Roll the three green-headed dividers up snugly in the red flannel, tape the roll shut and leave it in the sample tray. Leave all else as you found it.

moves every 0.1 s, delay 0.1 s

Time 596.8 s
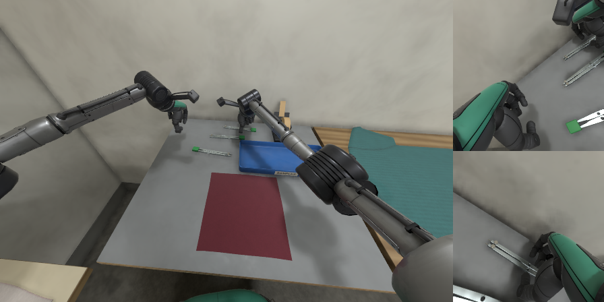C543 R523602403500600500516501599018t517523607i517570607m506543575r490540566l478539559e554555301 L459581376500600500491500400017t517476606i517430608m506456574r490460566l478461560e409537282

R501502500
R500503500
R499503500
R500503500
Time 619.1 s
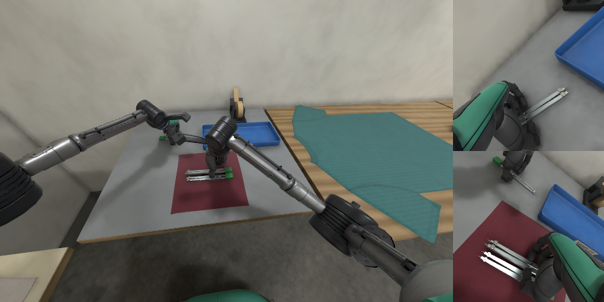C543 R491602336495596473491526596006t517532607i518561608m506545563r490543556l478542551e565579285 L446603384500600500501500400018t517476606i517430607m506456574r490460566l479461560e413545282

Ri500502500
Rt500497500i500502500
Rt499496500i499505500m500499504r500498504l500499503
Rt500497500m500498507r500499503
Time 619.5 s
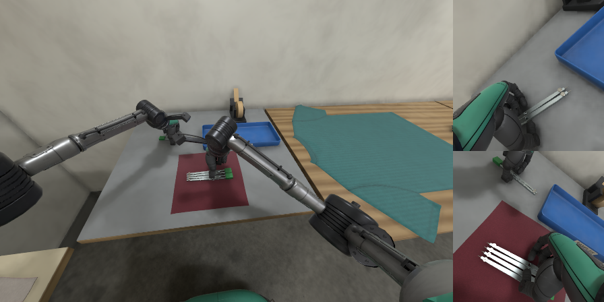C543 R491602336495596473491526596010t517529607i518563608m506545563r490543556l478541551e565579285 L446603384500600500502500400018t517476606i517430607m506456574r490460566l479461560e412545282

Rm500498507r500498507l501498506 Lt500501500
Rm500500506r500499505l500499503
Rm500501505r500500504l500500502 Li499499502
Rr500500502l500500502
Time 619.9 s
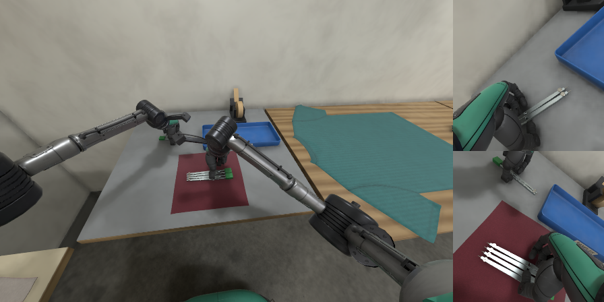C543 R491602336495596473491526596013t517527607i517566608m506543572r490541563l478539556e565579285 L446603384500600501502501400018t517477606i517430607m506456574r490460566l479461560e412545282

Rm500500502r500500502
Lt500499500i499498501
Rl501500502 Lt500497500i500502501
Lt501495500i501505500
Rr500499501 L500501500
